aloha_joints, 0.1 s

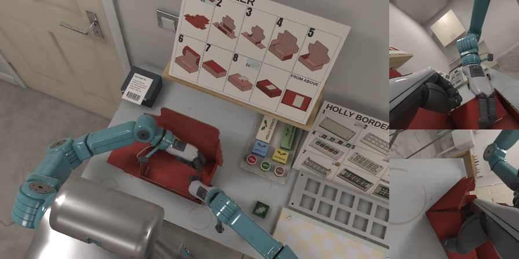R joints 43 50 -75 127 32 -43 -23, 376 -84 891, 53 3 -85, -5 100 0, 30, tips 15 25 124, 21 71 125, 4 69 126. L joints 40 24 -49 106 78 -55 -28, 395 -45 983, -6 -45 -89, -18 88 -43, 0, tips 14 -48 122, 22 -52 125, 4 -49 124. Torso joints 360. Base. Camera 24 -215 2281, 35 17 -92, 44 -90 0
[0.701, 0.424, -0.849, 1.849, 1.369, -0.963, -0.493, 0.00, 0.014, -0.048, 0.122, 0.022, -0.052, 0.125, 0.004, -0.049, 0.124, 0.751, 0.867, -1.308, 2.209, 0.564, -0.751, -0.409, 0.31, 0.015, 0.025, 0.124, 0.021, 0.071, 0.125, 0.004, 0.069, 0.126, 0.360, 0.000, 0.000, 0.000]

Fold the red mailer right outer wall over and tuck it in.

[0.759, 0.345, -0.926, 1.790, 1.281, -0.990, -0.523, 0.00, 0.021, -0.082, 0.101, 0.019, -0.027, 0.111, 0.005, -0.038, 0.118, 0.751, 0.867, -1.309, 2.208, 0.565, -0.749, -0.410, 0.30, 0.015, 0.025, 0.124, 0.021, 0.070, 0.126, 0.004, 0.069, 0.126, 0.360, 0.000, 0.000, 0.000]
